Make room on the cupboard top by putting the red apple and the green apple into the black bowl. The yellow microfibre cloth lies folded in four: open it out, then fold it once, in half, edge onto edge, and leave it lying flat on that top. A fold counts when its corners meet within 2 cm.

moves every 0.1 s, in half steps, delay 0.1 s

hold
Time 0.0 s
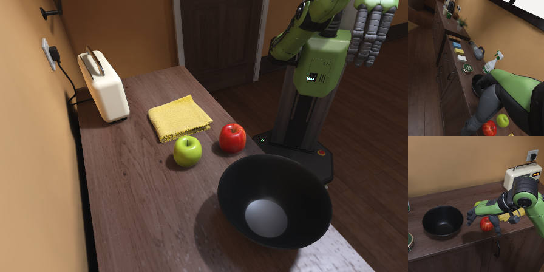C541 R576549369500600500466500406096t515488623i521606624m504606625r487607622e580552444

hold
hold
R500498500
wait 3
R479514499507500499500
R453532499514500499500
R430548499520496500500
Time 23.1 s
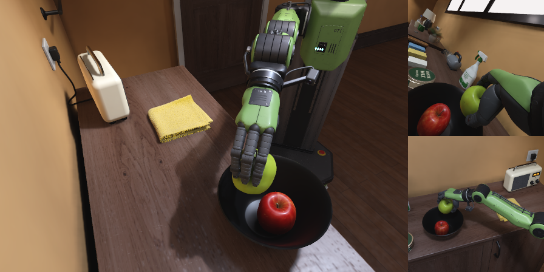C541 R519583321489592462467461414065t515510624i521589625m504591625r487585622e552565429

R500540500504500499500t501517498r500498500
R500538500
R498534501503500500500
R498530501
R500524500502500499500
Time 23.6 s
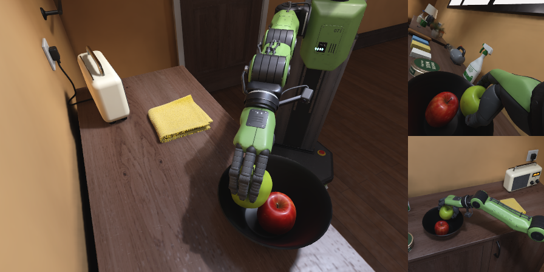C541 R519594321490593465467464413065t515510624i521589625m504591625r487584622e552571428

hold
R501502502
hold
hold
Rt501513499i499493500m501495499r501499500
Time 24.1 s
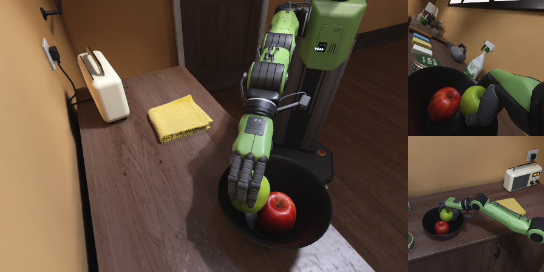C541 R519597321490593465467464413065t515510624i521589625m504591625r487584622e552573428

Rt500504500i500498500m500498500r500499500
R502500499t500499500i500501500m500501500r500501500
Rt500498500i500502500m500502500r500502500
Rt500497500i500503500m500503500r500504500
Rt500496500i500504500m500505500r500505500
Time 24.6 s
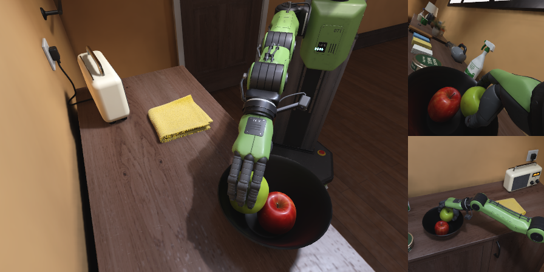C541 R519597321490593466467464413070t515507624i521591625m504593625r487587622e552572428

Rt500491500i500504500r500508500
Rt500493500i500502500m500501500
Rm500498500
hold
Rr501500500
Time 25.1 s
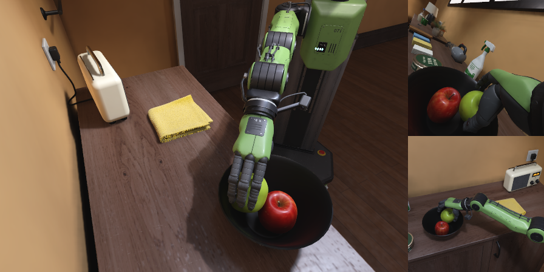C541 R519597321490593466467464413081t514498624i521595625m504595625r487595622e552572428

Rt501501500
hold
hold
R500496500
R500484500t500502501e500478500
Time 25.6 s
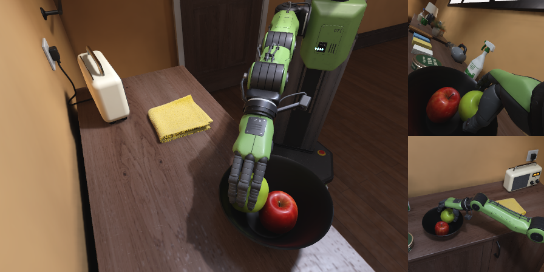C541 R519597321490593466467464413081t515498624i521595625m504594625r488595622e552571428

R500468500e500464500
R500452500e500450500
R501448502e500444500
R500458500e500454500
R500460500t500499500e500456500
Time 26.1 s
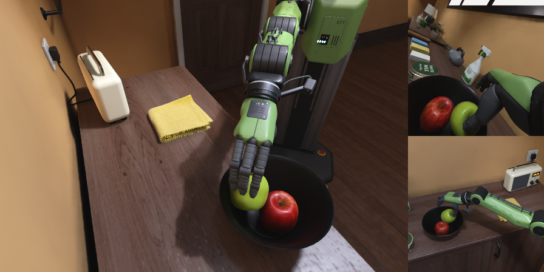C541 R519585321490593465467464413079t516500625i521595625m504594625r488595622e552559428

R500458500e500456500
R500460500e500462500
R501462502e499464498
R500466500e500466500
R500468500e500468500
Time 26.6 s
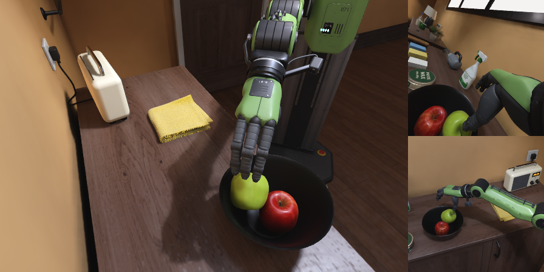C541 R519575321490593466467464413080t515499625i521595625m504594625r488595622e552549428

R500478500e500480497
Re499492498
R500500500e500502497
hold
hold
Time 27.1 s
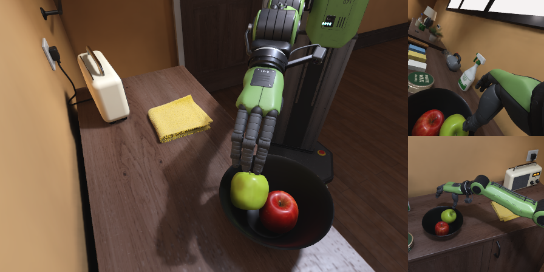C541 R519572321490593466467464413080t515499625i521595625m504594625r488595622e552547428

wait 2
Rt500498499i499502500m500492499r500497500
Rt500494500i497506500m500472489r500476495
Rt499491499i495509499m501454468r501452474
Rt500491498i496508498m502460454r502453455
Rm502479462r502472455
